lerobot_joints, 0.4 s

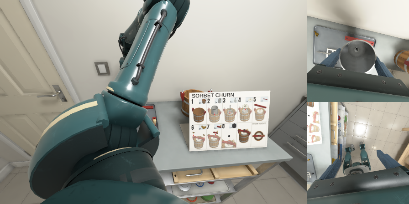R joints 111 30 -66 107 -60 115 -93, 337 -104 376, 0 0 -100, 0 -100 0, 110. L joints 139 18 98 90 -133 -61 -32, 243 672 275, 8 19 -98, 91 -41 0, 95. Torso joints 456. Base. Head 62 35. Camera 71 78 512, 39 73 -57, 88 -47 0
{"right_j1.pos": 110.9, "right_j2.pos": 30.5, "right_j3.pos": -66.5, "right_j4.pos": 106.8, "right_j5.pos": -60.2, "right_j6.pos": 115.2, "right_j7.pos": -92.9, "right_grip.pos": 100, "left_j1.pos": 139.2, "left_j2.pos": 17.7, "left_j3.pos": 97.7, "left_j4.pos": 89.8, "left_j5.pos": -132.9, "left_j6.pos": -61.3, "left_j7.pos": -32.2, "left_grip.pos": 86, "t1.pos": 456.1, "forward.pos": 0.0, "left.pos": 0.0, "turn_left.pos": 0.0, "pan.pos": 62.1, "tilt.pos": 34.5}

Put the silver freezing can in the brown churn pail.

{"right_j1.pos": 110.9, "right_j2.pos": 30.6, "right_j3.pos": -66.4, "right_j4.pos": 106.9, "right_j5.pos": -60.1, "right_j6.pos": 115.2, "right_j7.pos": -92.9, "right_grip.pos": 100, "left_j1.pos": 137.0, "left_j2.pos": 8.4, "left_j3.pos": 102.4, "left_j4.pos": 83.7, "left_j5.pos": -134.1, "left_j6.pos": -69.4, "left_j7.pos": -26.9, "left_grip.pos": 78, "t1.pos": 456.0, "forward.pos": -0.2, "left.pos": 0.0, "turn_left.pos": 0.0, "pan.pos": 62.0, "tilt.pos": 34.5}
